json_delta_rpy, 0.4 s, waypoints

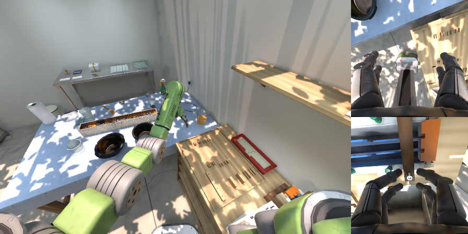R 11 -667 152, 0 0 -100, -95 -30 0, 29, tips 18 -22 146, 18 23 146, -18 23 147, -18 -23 146. L 635 -38 298, 0 0 -100, 0 -100 0, 126, tips 18 74 147, 18 -74 147, -18 -74 147, -18 74 147. Base. Camera 116 -8 850, 73 -4 -68, -6 -100 0

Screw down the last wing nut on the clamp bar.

{"right": {"rotation": {"roll": 0.0, "pitch": 0.0, "yaw": -0.1}, "grip": 0.12, "thumb": {"thumb_x": 0.0, "thumb_y": 7.0, "thumb_z": 0.0}, "index": {"index_x": 0.0, "index_y": -8.1, "index_z": 0.0}, "middle": {"middle_x": 0.0, "middle_y": -8.1, "middle_z": 0.0}, "ring": {"ring_x": 0.0, "ring_y": 6.6, "ring_z": 0.0}}, "left": {"position": {"x": 0.1, "y": -0.1, "z": -0.1}, "rotation": {"roll": -0.1, "pitch": -0.1, "yaw": 0.0}}}
